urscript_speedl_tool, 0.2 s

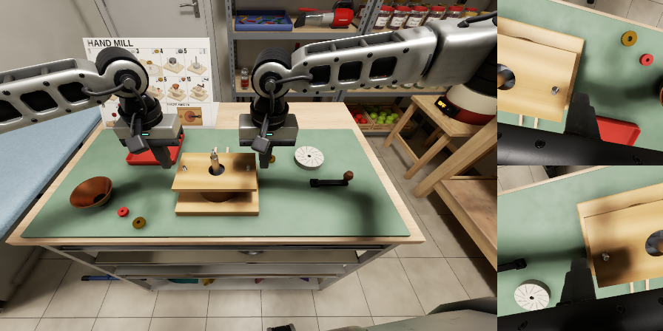R 37 343 307, 0 100 0, -100 0 -1, 0. L -194 342 305, 0 100 0, -100 0 -1, 0. Base. Head -8 49. Camera 474, 0 76 65, 100 0 0

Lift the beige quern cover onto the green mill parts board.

speedl(in_tool([0.005, 0.013, 0.044, 0.00, 0.00, 0.04]), a=5) # right
rq_move(255) # right
speedl(in_tool([0.000, -0.008, 0.051, 0.00, 0.00, 0.05]), a=5) # left
rq_move(254) # left
set_base([0.000, 0.000, 0.00])
set_head([0.00, 0.00])
